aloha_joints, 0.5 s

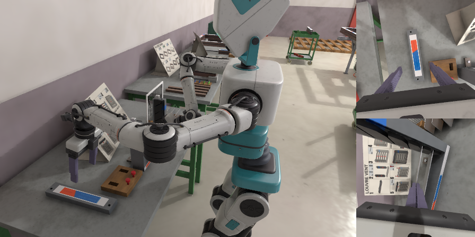R joints 96 -3 -129 113 -147 87 47, 476 6 106, 82 0 -57, -57 0 -82, 1. L joints 90 56 -89 76 85 -80 -159, 580 399 174, 20 0 -98, 0 -100 0, 95. Torso joints 359. Base. Camera 47 966 772, 26 -84 -47, -95 -30 2
[1.567, 0.972, -1.555, 1.334, 1.491, -1.396, -2.776, 0.74, 1.676, -0.060, -2.253, 1.974, -2.571, 1.520, 0.813, 0.01, 0.359, 0.000, 0.000, 0.000]

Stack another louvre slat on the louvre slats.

[1.567, 0.972, -1.555, 1.334, 1.491, -1.396, -2.776, 0.74, 1.677, -0.061, -2.250, 1.980, -2.569, 1.526, 0.815, 0.15, 0.359, 0.000, 0.000, 0.000]
